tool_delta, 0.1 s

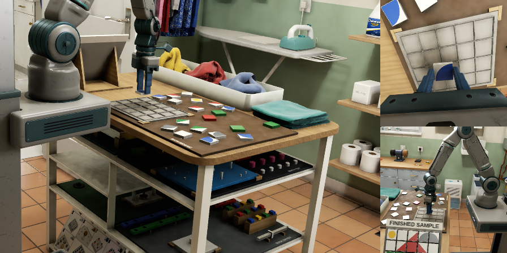R -127 441 1810, 1 100 0, 58 0 -82, 41. Base. Camera 523, 3 30 95, 100 -8 0

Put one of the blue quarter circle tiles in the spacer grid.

R459464509500499492496 B500500500
